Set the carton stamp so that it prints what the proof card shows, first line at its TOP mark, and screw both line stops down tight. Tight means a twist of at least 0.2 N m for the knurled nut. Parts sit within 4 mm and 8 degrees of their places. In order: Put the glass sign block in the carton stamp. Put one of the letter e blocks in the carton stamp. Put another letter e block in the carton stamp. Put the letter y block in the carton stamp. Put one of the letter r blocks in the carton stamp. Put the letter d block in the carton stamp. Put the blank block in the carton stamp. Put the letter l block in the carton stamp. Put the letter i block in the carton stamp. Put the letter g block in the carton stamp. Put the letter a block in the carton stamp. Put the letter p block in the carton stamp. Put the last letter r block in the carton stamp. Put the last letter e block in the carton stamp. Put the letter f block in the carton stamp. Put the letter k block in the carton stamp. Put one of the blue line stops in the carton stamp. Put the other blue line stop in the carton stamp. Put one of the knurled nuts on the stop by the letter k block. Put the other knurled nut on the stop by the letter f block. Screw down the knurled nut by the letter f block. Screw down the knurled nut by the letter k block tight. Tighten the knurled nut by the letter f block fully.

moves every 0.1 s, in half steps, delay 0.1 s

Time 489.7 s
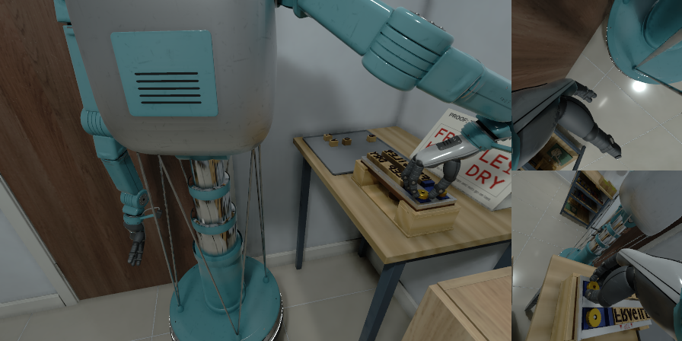C531 R593584372500600499406500534017t516531624i521562625m504564625e555508358 L391674402497557418525421444096t515512623i521394624m504394625e397555420

R498498500500566500500e460530496
R500498500500566500500
R498498500500566500500
R498498500500566498500
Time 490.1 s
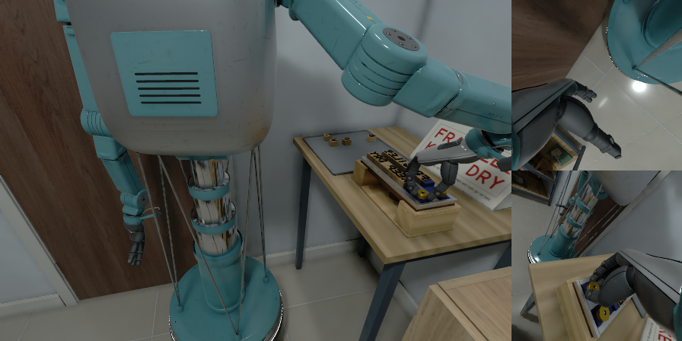C531 R592584372499600500433500574017t516532624i521562625m504564625e548513357 L391674402497557418525421444096t515512623i521394624m504394625e397555420

R500500500500566498500
R500500500500568500500
R500498500502568500500e444506492
R500498500502566500500
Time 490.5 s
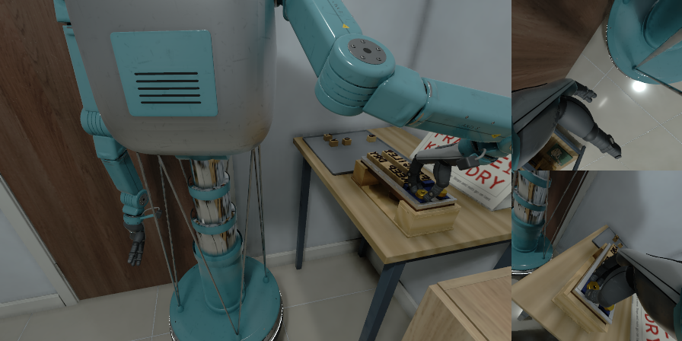C531 R592584373499600500477500597017t516532624i521562625m504564625e537516356 L391674401497557418525421444096t515512623i521394624m504394625e397555420

R500498500500566500500
R500498502500566498500e437500496
R502500501500566498500e442482490
R502498500500566500500
